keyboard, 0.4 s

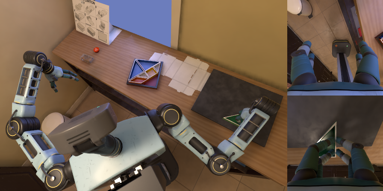R 414 878 217, 1 100 0, 83 -1 -55, 0, tips 18 -5 130, 19 7 131, -19 7 130, -19 -6 130. L -560 694 432, 0 100 0, 88 0 47, 112, tips 19 66 131, 19 -66 131, -19 -66 131, -19 66 131. Base. Camera 963, -13 90 42, 99 15 0

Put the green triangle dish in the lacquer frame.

R> a25 r5 w53 q2
